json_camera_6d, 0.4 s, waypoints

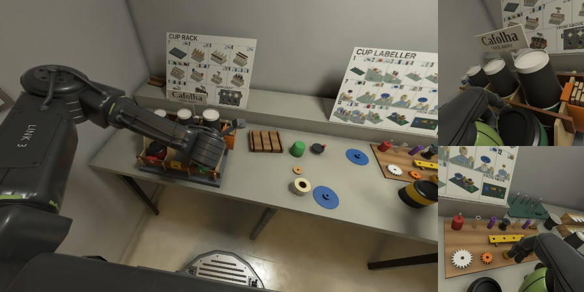R 712 87 490, -3 52 86, 80 -50 33, 76, tips 15 2 125, 23 92 126, 7 92 126, -10 40 66, -22 39 59. L -52 4 572, 11 41 91, 59 71 -39, 53, tips 15 -1 125, 15 -94 126, 6 -45 63, -10 -43 56, -22 -41 51. Base. Head 8 50. Camera 603, 0 -64 -77
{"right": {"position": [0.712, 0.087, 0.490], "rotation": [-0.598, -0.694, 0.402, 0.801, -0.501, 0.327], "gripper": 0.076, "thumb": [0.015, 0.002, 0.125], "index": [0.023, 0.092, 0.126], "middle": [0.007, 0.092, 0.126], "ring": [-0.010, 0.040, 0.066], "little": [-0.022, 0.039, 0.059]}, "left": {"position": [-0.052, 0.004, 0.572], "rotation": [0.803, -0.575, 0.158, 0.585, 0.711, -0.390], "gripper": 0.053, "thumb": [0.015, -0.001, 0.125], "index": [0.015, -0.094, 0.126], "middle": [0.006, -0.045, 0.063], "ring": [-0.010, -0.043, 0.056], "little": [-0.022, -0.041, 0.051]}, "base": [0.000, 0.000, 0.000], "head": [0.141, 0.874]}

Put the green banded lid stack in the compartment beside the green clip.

{"right": {"position": [0.712, 0.087, 0.490], "rotation": [-0.598, -0.694, 0.402, 0.801, -0.502, 0.327], "gripper": 0.076, "thumb": [0.015, 0.001, 0.125], "index": [0.023, 0.092, 0.126], "middle": [0.007, 0.092, 0.126], "ring": [-0.010, 0.040, 0.066], "little": [-0.021, 0.039, 0.059]}, "left": {"position": [-0.052, 0.009, 0.579], "rotation": [0.803, -0.575, 0.157, 0.585, 0.710, -0.391], "gripper": 0.038, "thumb": [0.016, -0.013, 0.125], "index": [0.015, -0.083, 0.127], "middle": [0.006, -0.045, 0.063], "ring": [-0.010, -0.043, 0.055], "little": [-0.021, -0.041, 0.052]}, "base": [0.000, 0.000, 0.000], "head": [0.142, 0.873]}
